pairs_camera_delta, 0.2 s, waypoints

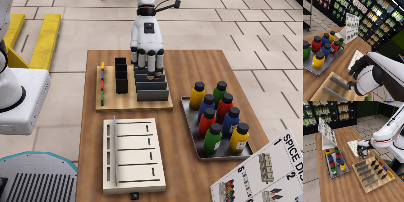R 2 -103 1124, -6 76 64, 12 64 -76, 20, tips 21 46 177, 34 87 178, 9 87 178, -14 57 94, -30 56 85. Base. Camera 1644, 6 -76 -65

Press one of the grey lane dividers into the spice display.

position x=+0 y=+22 z=+28 rotation rx=+0.3 ry=-0.1 rz=+0.1 grip=+1 thumb thumb_x=+0 thumb_y=+0 thumb_z=+0 index index_x=+0 index_y=+0 index_z=+0 middle middle_x=+0 middle_y=+0 middle_z=-1 ring ring_x=+0 ring_y=+0 ring_z=+0 little little_x=+0 little_y=+0 little_z=+1 | base forward=+0 left=+0 turn_left=+0.0
